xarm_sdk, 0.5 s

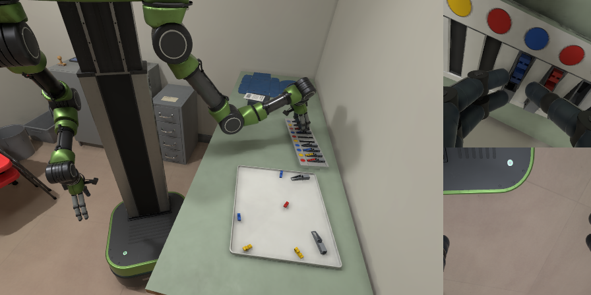R 116 -214 652, 15 3 -99, 98 9 15, 126, tips 0 -75 146, 12 74 147, -12 74 147. L 40 828 872, 16 31 -94, -99 1 -17, 15, tips 0 17 146, 12 -16 147, -12 -15 147. Base. Camera 860 175 1476, -76 22 -62, 25 97 3
right.set_servo_cartesian([115.8, -214.0, 652.4, 171.3, -1.1, 95.3])
right.set_gripper_position(850)
right.move_thumb(0.0, -75.0, 145.5)
right.move_index(11.5, 73.8, 146.7)
right.move_middle(-11.5, 73.8, 146.7)
left.set_servo_cartesian([39.7, 828.2, 871.8, -170.0, 17.8, -87.7])
left.set_gripper_position(100)
left.move_thumb(0.0, 16.5, 145.5)
left.move_index(11.5, -15.7, 146.6)
left.move_middle(-11.5, -15.0, 146.6)
base.move(0.0, 0.0, 0.0)

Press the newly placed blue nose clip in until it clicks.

right.set_servo_cartesian([115.8, -214.0, 652.4, 171.4, -1.1, 95.3])
right.move_thumb(0.0, -74.8, 145.6)
right.move_index(11.5, 73.6, 146.8)
right.move_middle(-11.5, 73.6, 146.8)
left.set_servo_cartesian([38.0, 820.7, 873.7, -180.0, 15.4, -107.3])
left.set_gripper_position(98)
left.move_thumb(0.0, 16.2, 145.5)
left.move_index(11.5, -16.0, 147.0)
left.move_middle(-11.5, -15.3, 146.6)
base.move(0.1, -0.1, 0.0)
